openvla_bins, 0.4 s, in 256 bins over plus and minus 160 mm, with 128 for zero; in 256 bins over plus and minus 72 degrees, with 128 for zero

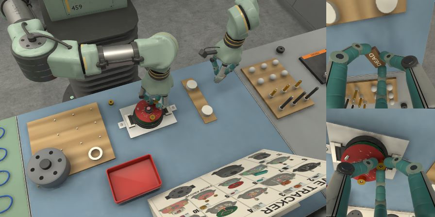R -25 -24 781, -8 51 86, 99 -4 12, 13, tips 0 -14 146, 13 8 146, -13 7 146. L 201 -128 841, -8 51 86, -69 -64 32, 26, tips 0 7 146, 26 -12 148, -26 -11 148. Base. Camera 721, 8 -51 -86

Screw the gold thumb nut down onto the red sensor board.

128 126 125 128 126 124 24 128 123 130 134 132 130 123 131 130 128 128 128 128 128 128 20 128 129 128 128 128 128 128 128 128 128 128 128
